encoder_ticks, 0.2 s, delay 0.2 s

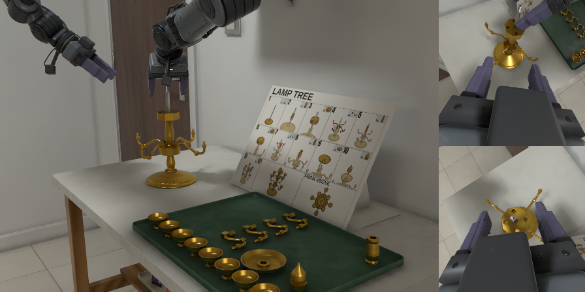R joints 24 6 -69 80 -13 -41 34, 416 182 264, 39 54 -75, 81 -58 0, 75. L joints 8 83 -72 111 7 11 44, 317 316 306, 47 -61 -64, -79 -61 0, 60. Torso joints 759. Base. Camera -497 -855 450, 71 66 -25, 67 -74 -2
2319,2113,1259,2953,1900,1579,2436,75,2137,2995,1231,3309,2128,2169,2546,60,759,0,0,2048

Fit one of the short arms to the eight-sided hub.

2295,2169,1263,3030,1897,1562,2439,75,2137,2994,1232,3309,2128,2169,2546,46,759,0,0,2048
